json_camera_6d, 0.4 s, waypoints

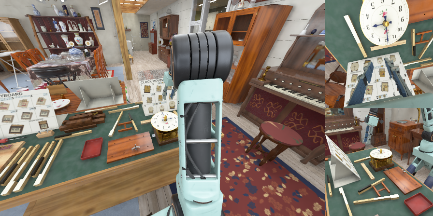R 41 -80 734, -13 58 80, -93 21 -30, 42. Base. Camera 603, 0 -81 -58
{"arm": {"position": [0.041, -0.080, 0.734], "rotation": [0.345, 0.785, -0.514, -0.930, 0.213, -0.300], "gripper": 0.042}, "base": [0.000, 0.000, 0.000]}

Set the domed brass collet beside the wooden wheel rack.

{"arm": {"position": [0.023, -0.002, 0.669], "rotation": [0.375, 0.542, -0.752, -0.927, 0.218, -0.305], "gripper": 0.042}, "base": [0.000, 0.000, 0.000]}
